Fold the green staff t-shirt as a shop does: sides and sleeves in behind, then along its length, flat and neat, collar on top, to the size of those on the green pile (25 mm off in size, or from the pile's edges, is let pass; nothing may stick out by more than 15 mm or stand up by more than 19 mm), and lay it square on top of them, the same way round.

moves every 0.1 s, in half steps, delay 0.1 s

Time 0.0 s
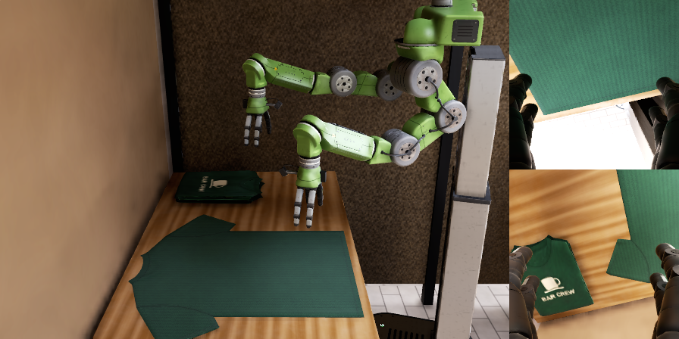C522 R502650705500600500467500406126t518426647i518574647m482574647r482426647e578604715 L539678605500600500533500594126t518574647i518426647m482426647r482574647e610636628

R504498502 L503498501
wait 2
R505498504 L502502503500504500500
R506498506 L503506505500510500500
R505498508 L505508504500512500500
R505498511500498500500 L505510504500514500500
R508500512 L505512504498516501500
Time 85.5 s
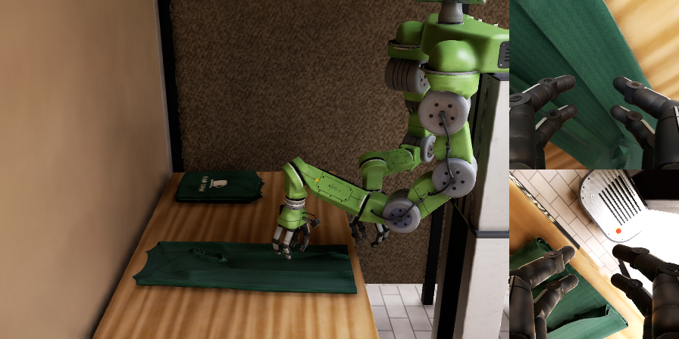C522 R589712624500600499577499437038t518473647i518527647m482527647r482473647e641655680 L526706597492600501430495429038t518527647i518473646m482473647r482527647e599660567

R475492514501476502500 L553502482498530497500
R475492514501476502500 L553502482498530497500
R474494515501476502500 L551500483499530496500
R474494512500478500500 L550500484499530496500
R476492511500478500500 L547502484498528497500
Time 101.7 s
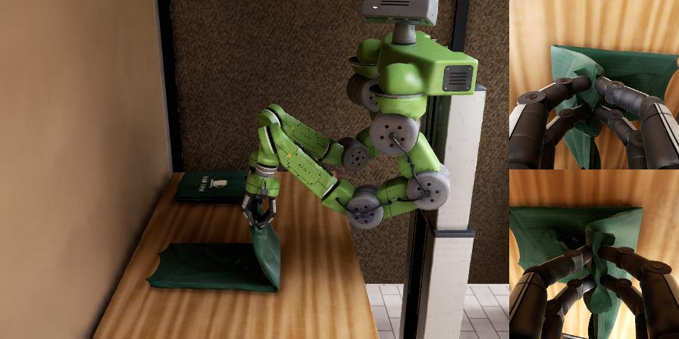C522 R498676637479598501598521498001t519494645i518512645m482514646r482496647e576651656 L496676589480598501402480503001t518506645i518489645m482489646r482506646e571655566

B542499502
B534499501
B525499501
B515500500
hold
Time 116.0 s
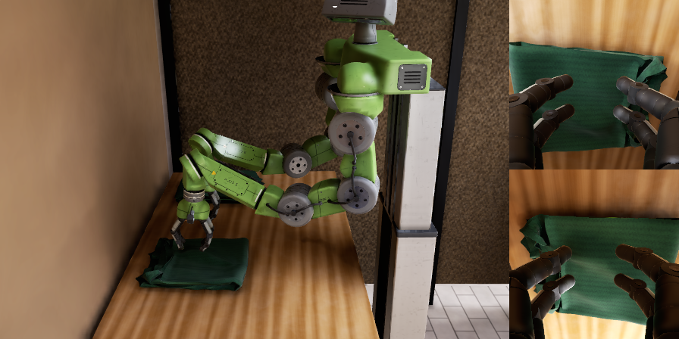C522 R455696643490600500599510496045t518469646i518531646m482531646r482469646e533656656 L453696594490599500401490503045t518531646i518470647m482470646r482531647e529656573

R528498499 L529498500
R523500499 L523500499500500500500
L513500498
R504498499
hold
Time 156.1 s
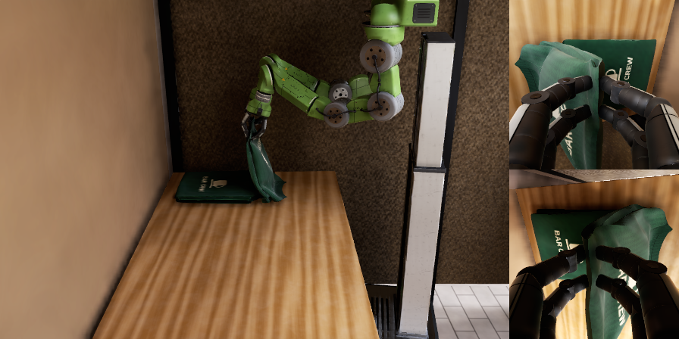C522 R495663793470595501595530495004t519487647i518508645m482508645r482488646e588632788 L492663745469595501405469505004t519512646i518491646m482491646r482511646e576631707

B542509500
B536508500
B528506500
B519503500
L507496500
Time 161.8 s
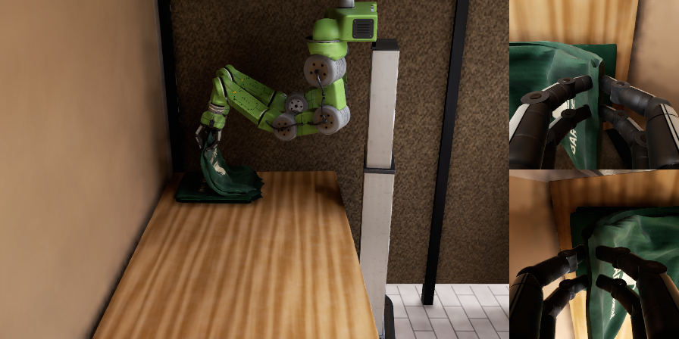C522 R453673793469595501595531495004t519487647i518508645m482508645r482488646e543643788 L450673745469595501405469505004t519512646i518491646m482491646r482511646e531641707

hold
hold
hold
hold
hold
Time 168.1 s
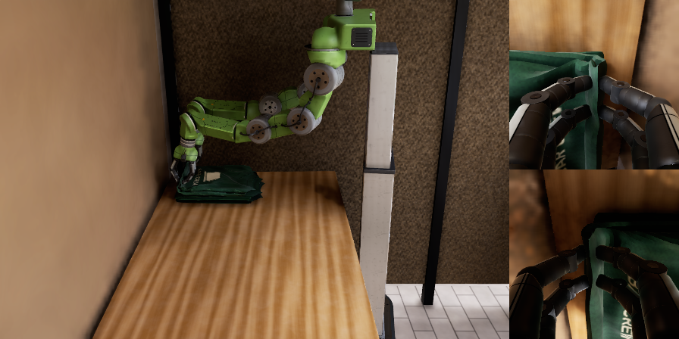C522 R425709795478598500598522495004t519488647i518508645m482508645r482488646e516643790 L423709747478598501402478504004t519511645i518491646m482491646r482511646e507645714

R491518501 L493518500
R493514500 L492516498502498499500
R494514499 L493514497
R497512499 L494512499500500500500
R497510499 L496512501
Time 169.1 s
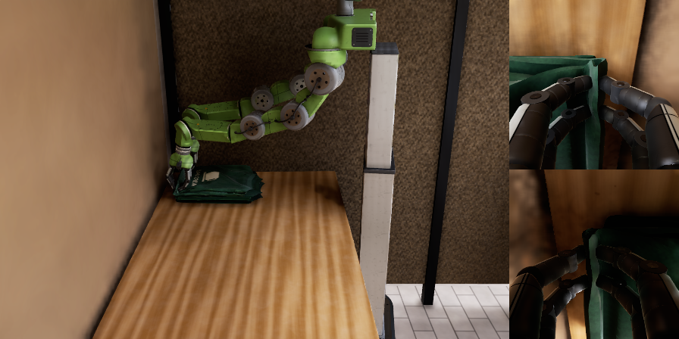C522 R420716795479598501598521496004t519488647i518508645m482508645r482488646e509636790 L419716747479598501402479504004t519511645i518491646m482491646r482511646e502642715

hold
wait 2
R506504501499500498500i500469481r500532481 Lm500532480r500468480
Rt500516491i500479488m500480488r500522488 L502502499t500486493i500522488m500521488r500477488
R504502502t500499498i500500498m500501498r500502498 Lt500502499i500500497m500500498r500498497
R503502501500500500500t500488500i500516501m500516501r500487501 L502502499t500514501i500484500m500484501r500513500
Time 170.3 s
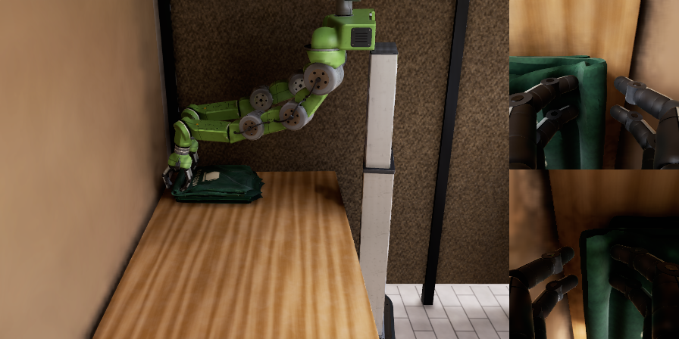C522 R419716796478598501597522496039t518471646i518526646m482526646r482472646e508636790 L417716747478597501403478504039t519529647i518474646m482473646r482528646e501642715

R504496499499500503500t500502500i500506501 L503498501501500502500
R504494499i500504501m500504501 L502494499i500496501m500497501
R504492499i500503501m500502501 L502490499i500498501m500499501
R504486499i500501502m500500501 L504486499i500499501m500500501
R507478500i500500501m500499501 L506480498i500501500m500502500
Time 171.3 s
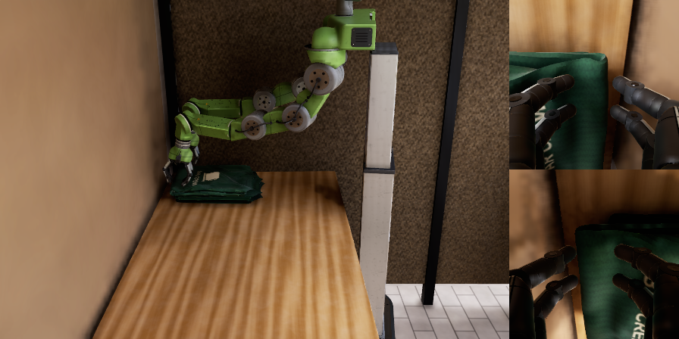C522 R420709796478598500597522496038t518474647i518529647m482528646r482473646e511638790 L419709747478598501403478504039t519527647i518472647m482472647r482527646e503642715

R504494499m500499500 L504496499499500498500
hold
hold
R509490499501500497500 L511490498
R518482498 L518480498
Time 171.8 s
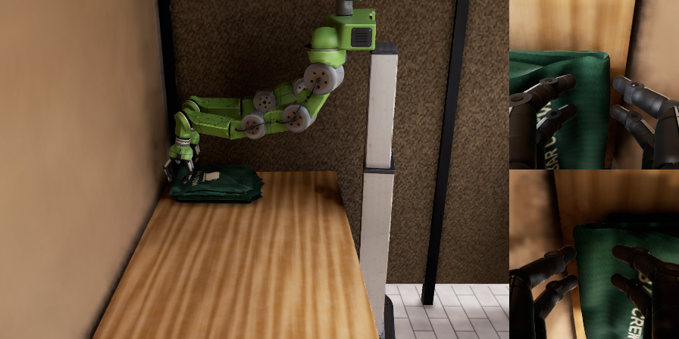C522 R421707796479598500598521496037t518474647i518527647m482527647r482473646e512638790 L419707747480598500402480504037t519527647i518473647m482473647r482527646e503641715

R527474497 L525474498501500497500
R532470498 L531472496
R537466498501500497500 L537468498
R544468498501500494500 L542468499501500497500
R548468497 L548468497499500496500
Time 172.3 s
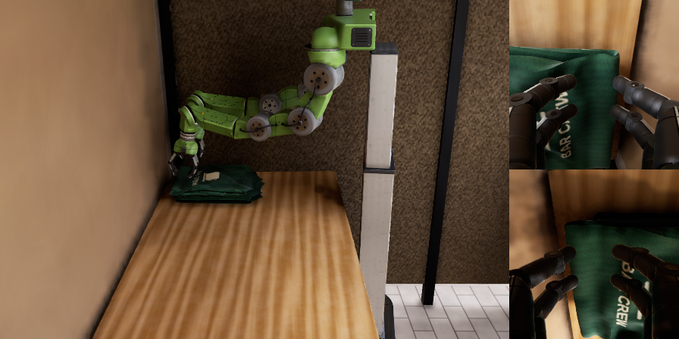C522 R428701795480598501598520496036t518474647i518527647m482527647r482473646e518642790 L426701747480598501402480504037t519527647i518473647m482473647r482527646e509643713

R553470497499500496500 L553470497
R557472496499500496500 L558472498499500496500
R560474497499500496500 L563474497
R563478497501500494500 L563478497499500496500
R563480497501500494500 L563482497498500494500
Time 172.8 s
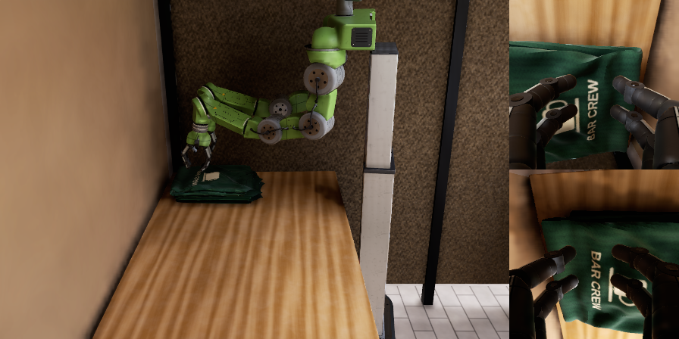C522 R442693795483599501598517496036t518474647i518527647m482527647r482473646e529646789 L441693746483598501402483504037t519527647i518473647m482473647r482527646e519646710

R557484496499500496500 L557486496
R551488498499500496500 L551488498499500496500
R544492498 L544492498
R535496499 L534496497
R521498499 L519498500
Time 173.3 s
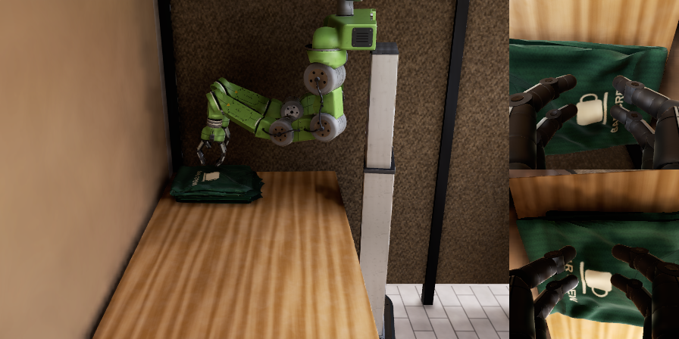C522 R457689794485599501599515496036t518474647i518527647m482527647r482473646e540649788 L455689746485599501401485504037t519527647i518473647m482473647r482527646e529647707

L507498500
hold
R500500500499500498500
hold
hold
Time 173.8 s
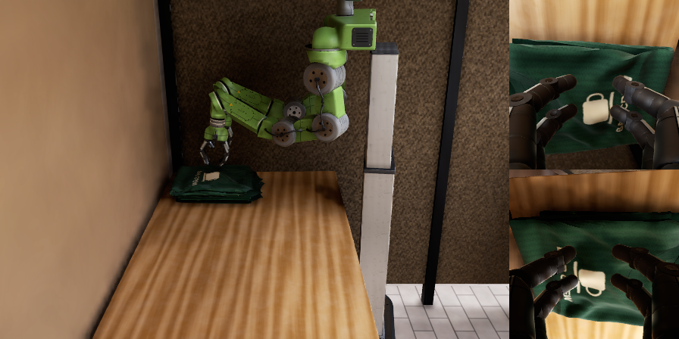C522 R459689794486599501599514496036t518474647i518527647m482527647r482473646e542649788 L457689746486599500401486504037t519527647i518473647m482473647r482527646e530647707

R511500498 L512502500499500498500
R521504499501500497500 L519504500501500497500
R525508498 L525508498501500497500
R529510498501500497500 L529510498501500497500
R534512497499500496500 L532512498499500496500
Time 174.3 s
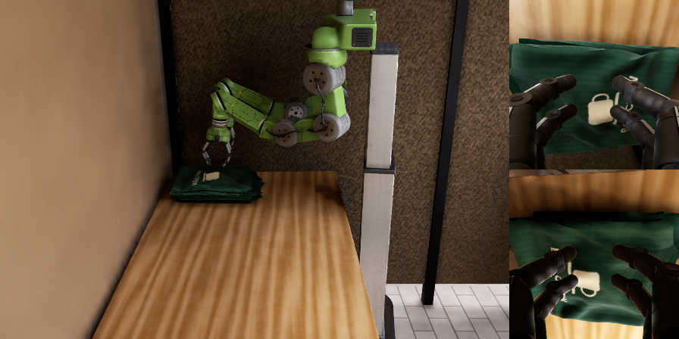C522 R462690794488599501599512496036t518474647i518527647m482527647r482473646e544650788 L461690746488599500401488504037t519527647i518473647m482473647r482527646e532647706

R535516499499500496500 L534516497499500496500
R535520499501500494500 L537522498498500494500
R535524499500500493500 L535524499500500493500
R534526497498500494500 L532526498500500493500
R532528498499500496500 L532528498500500493500
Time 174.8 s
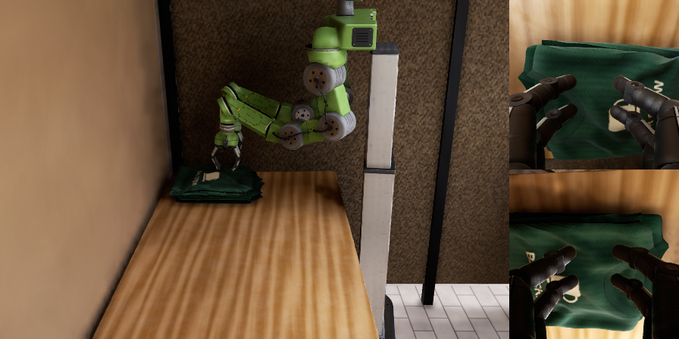C522 R472695794492600501600508496036t518474647i518527647m482527647r482473646e551653788 L470695745492600500400492504037t519527647i518473647m482473647r482527646e538649704

R529532498501500494500 L531532499501500494500
R527536497500500493500 L528536499499500496500
R525538498500500493500e504504499 L524538496498500494500e508520495
R521538499499500496500 L521538499501500494500
R512536500501500497500 L512536500502500496500
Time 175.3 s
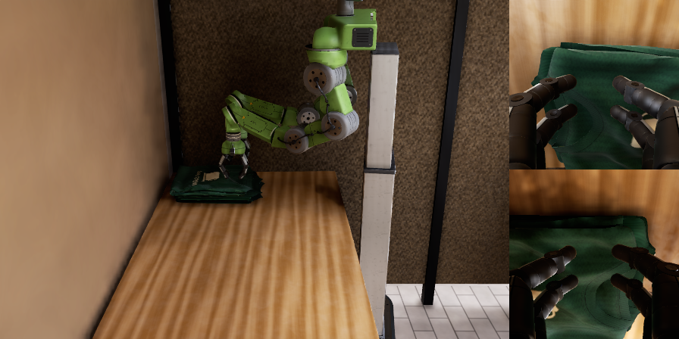C522 R479704793498600500600502496036t518474647i518527647m482527647r482473646e556656787 L477705745498600500400498504037t519527647i518473647m482473647r482527646e542653702

R507534500501500497500 L506534498501500497500
R504528499 L503528498499500498500
R502524499 L502524499
R502518499 L503518501
R502514499 L503514501
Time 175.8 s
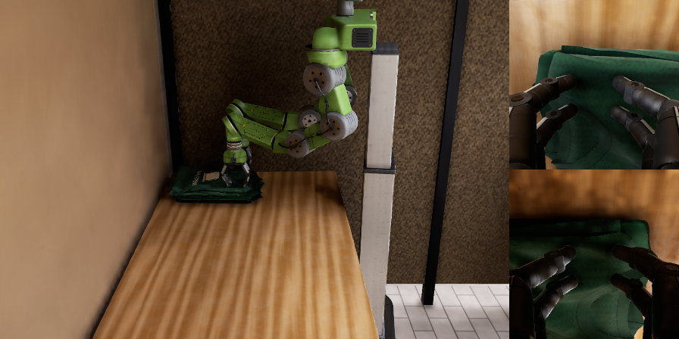C522 R481713793500600501600500496036t518474647i518527647m482527647r482473646e557659787 L479713745501600500400501504037t519527647i518473647m482473647r482527646e542656701

L502508499
hold
hold
hold
R502502499
R502504499 L502500499
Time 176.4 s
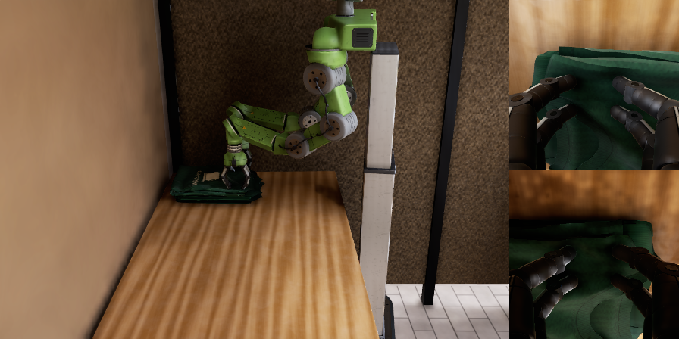C522 R481715793500600500600500496036t518474647i518527647m482527647r482473646e558660787 L479715745500600500400500504037t519527647i518473647m482473647r482527646e542657701

R502504499 L502502499r500499501
R503504501
R503506501
R502506499t500499500
R502506499 L503502501
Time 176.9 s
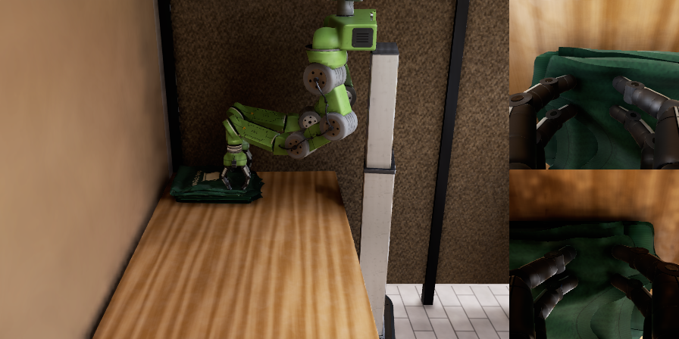C522 R481717793500600501600500496036t518474646i518527647m482526646r482473646e558660787 L479716745500600500400500504037t519527647i518473647m482473647r482526647e542657701

R502506499 Lr500500499
hold
Rr500500501
L502502499
R503506501t500499501
hold
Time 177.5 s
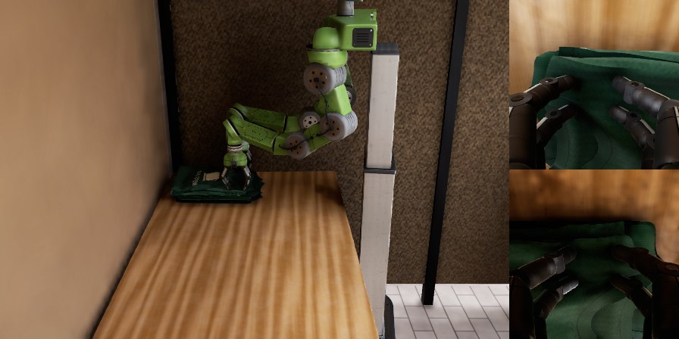C522 R481717793500600501600500496036t518474646i518526647m482526646r482474647e558660787 L479716745500600500400500504037t519527647i518474647m482473647r482526646e542657701

R503504501
L500502500
hold
Rt500498500 Lr500501501
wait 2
Li500500499
hold
Lt499499500
Rr500499500
Rm500500501
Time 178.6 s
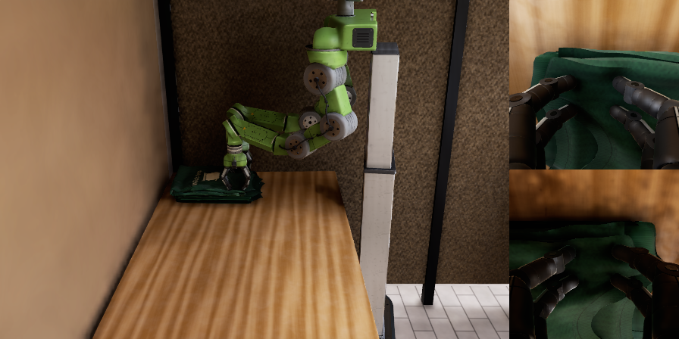C522 R481717793500600501600500496037t518474646i518527647m482527647r482474647e558660787 L479716745500600500400500504036t518526647i518474646m482473647r482526647e542657701

Rt501498501 Li500500501
Lr500500499
R506504498 L504500499t501500500
R509504499t500498501 L507502500
R509506499 L509502499r500501500
R510506501m500501499 L509500499t500501500
R512504500r500501500 L509500499i500499500
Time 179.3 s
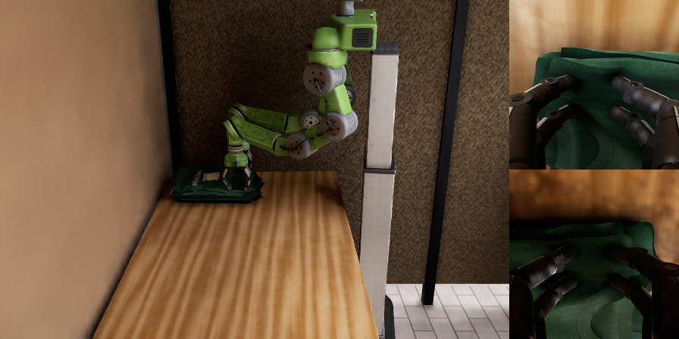C522 R481717793499600501600501496037t519472647i518526646m482525647r482472647e559660787 L480717745500600500400500504036t519526647i518474647m482473647r482527646e543657701

R513504498 L510502501
R513506498t500501499m500502500 L510502501r500499501
R512506500t499502499m500501500r500502499 L509502499t500499500r500498501
Rt499503499i500502500
Ri500499500m500499500 Li500499500r500496500
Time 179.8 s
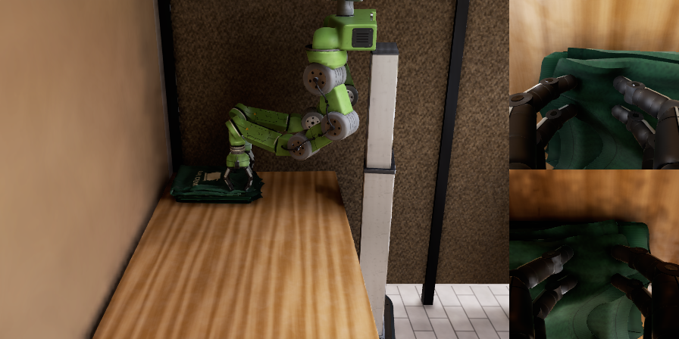C522 R483717793499600501600501496039t518471647i518526646m482527646r482472646e561661787 L482717745500600500400500504037t518527647i518474647m482473647r482529647e544658700

Rt500506499i500493499m500494499r500507499
R506504498t500509497i500488497m500489497r500512497 Lt500499500r500496499
Rt501509498i500489497m500489498r500512498 Li500499500
Ri500494499m500494499r500507499 Lr500496499
Rt500502500i500499500m500499500r500502500 Lt500499500
Rt500501501i500500501m500501501r500499501 Li500499500
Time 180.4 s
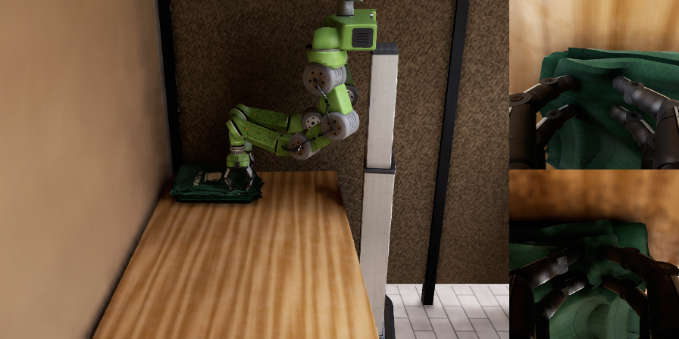C522 R484718793500600501600501496021t519479645i518516644m482517644r482482644e561661787 L482717745500600500400500504037t518527647i518473647m482473647r482527647e544658700

Ri500501501m500502501
Ri500501501m500502501r500498501
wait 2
Ri500501501m500501501r500498501
Rt500500501m500502501
Lr500499500
hold
Rt500501500m500500501r500499501 Lr500499499
hold
R503506501m500499500 L502504499t500499499i500501500
R503508501i500499500 L502506499r500499500
Rr500499501
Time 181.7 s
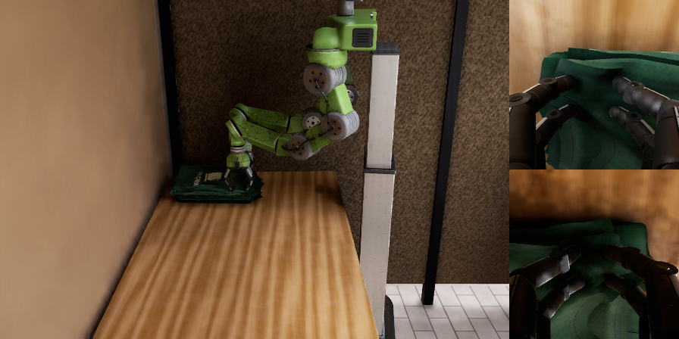C522 R484717793499600501600501496023t518479647i518518646m482520647r482481646e561661787 L482717745500600500400500504037t518526646i518473646m482473647r482526646e544658700

Lt500499500m500500499
hold
R504508499 L504506499
R507508500 L507506500r500499501
R509506499 L509504499
R512508500 L511504498
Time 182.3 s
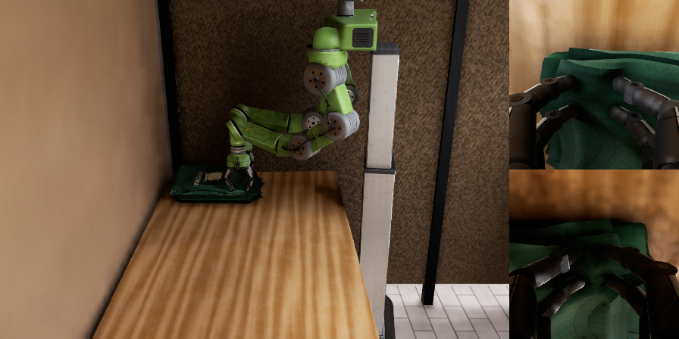C522 R484717793499600501600501496023t518479647i518517646m482519646r482481646e561661787 L482717745500600500400500504036t518526646i518474646m482474646r482527647e545658700

R513508498 L511504498i500499500r500497500
R513508498 L512506500t500499501
R514508500 L512506500
R514508500 L513504498i500499501r500495500
R514510500 L513506498
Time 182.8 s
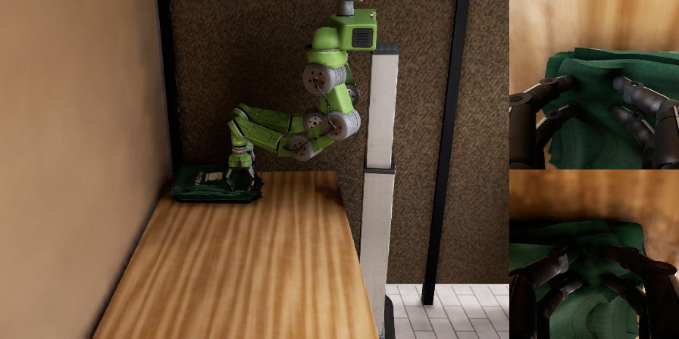C522 R485717793499600501600501496024t518477647i518517646m482519646r482478647e563661787 L484717745499600500400499504037t518527647i518474646m482474646r482529647e546658699

R514508500 L511506498t500498499r500494499
R513508498 L511506498
Li500500499r500493498
L506506498
Lr500494499
Lt500498499
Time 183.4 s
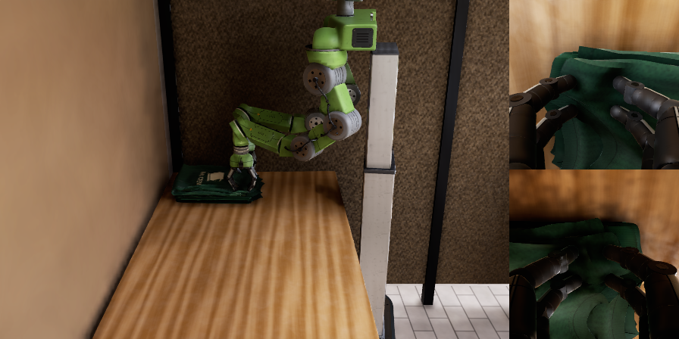C522 R486717793498600501600502496024t518477647i518517646m482519646r482478647e564661787 L485717745500600500400500504038t518527647i518473646m482474646r482527646e547658698

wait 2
Lt500498500
Li500502500m500501500
Lt500495499i500507499m500507499r500492498
Li500508499
Li500505499r500493499
Lt500498500m500502500r500496500
Li500499500m500499500r500498500
Lt500499500r500498500
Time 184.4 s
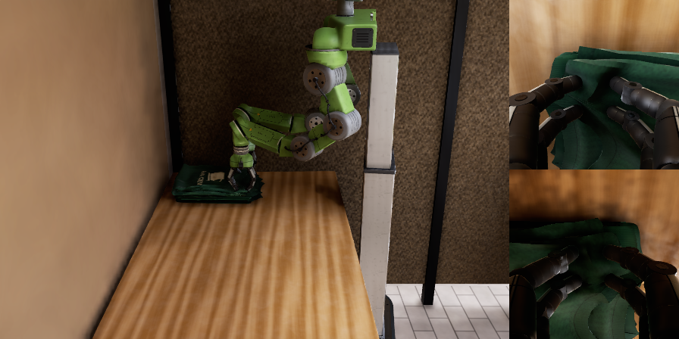C522 R487717793499600501600502496024t518477647i518517646m482519646r482478647e564661787 L485717745500600500400500504028t518524646i518479645m482479645r482523646e547658699

Li500498501m500498501
hold
Lt500500501r500499501
Li500499500m500499500
hold
Lt500499500
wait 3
R511508498 L506506498
R513508498 L509506499
R513508498 L511506498
R514508500 L511506498
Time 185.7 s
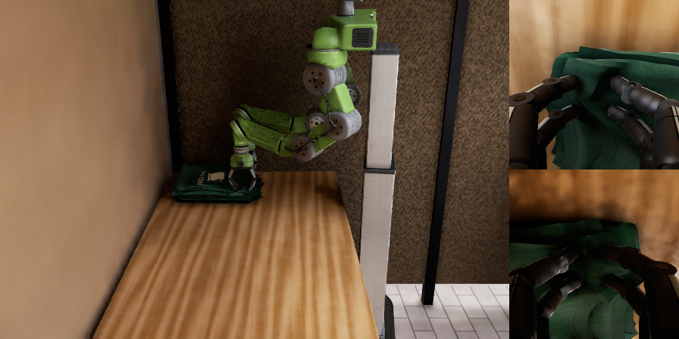C522 R487717793499600501600502496024t518477647i518517646m482519646r482478647e565661787 L486717745500600500400500504031t518524647i518477646m482477646r482524647e547658698

R516508499 L511506498
R516508499 L513506498
R515510497 L513506498
R513510498 L512506497
R516508499 L511506498
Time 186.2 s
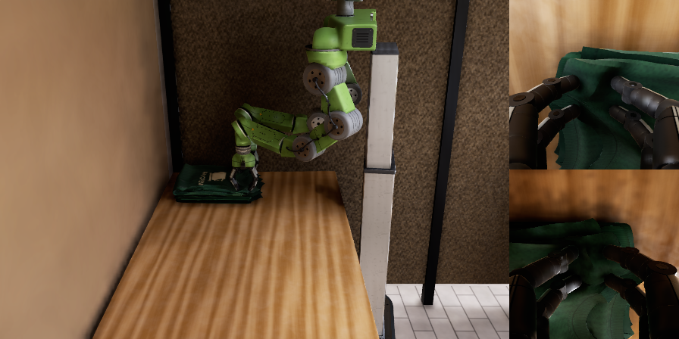C522 R489717793498600501600502496024t518477647i518517646m482519646r482477647e567662787 L487717745499600500400499504032t518525647i518477646m482477646r482526647e549658698

R516508499 L511506498
R515510497 L513506498
R515510497 L513506498
R516508499 L511506498
R516508499 L511506498
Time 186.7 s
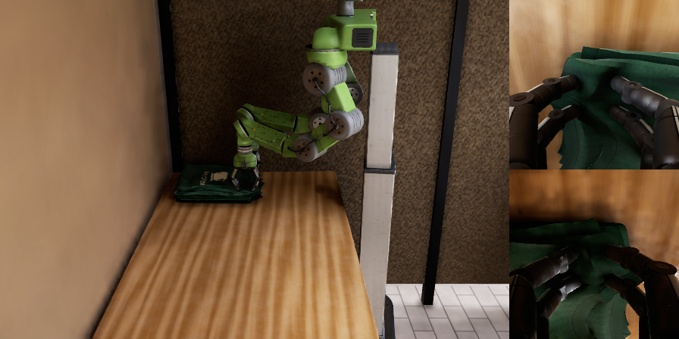C522 R491717793498600501600502496024t518477647i518517646m482519646r482477647e568662786 L489717745499600500400499504032t518525647i518477646m482477646r482526647e550658697

L511506498
hold
hold
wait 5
R509504499 L506502498
R509500499 L506496498
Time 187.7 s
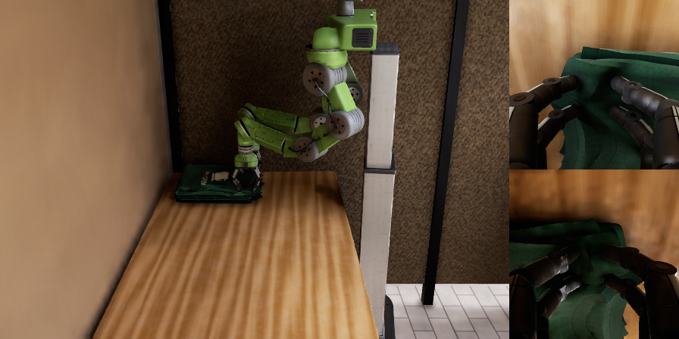C522 R492717793499600501600502496024t518477647i518517646m482519646r482477647e569662786 L490717745499600500400499504032t518525647i518477646m482477646r482526647e550658697

R507492500 L504490499
R504486499 L503484501
R502480499 L502480499
R502478499 L502478499
R502476499t500501500 L500474500i500501500
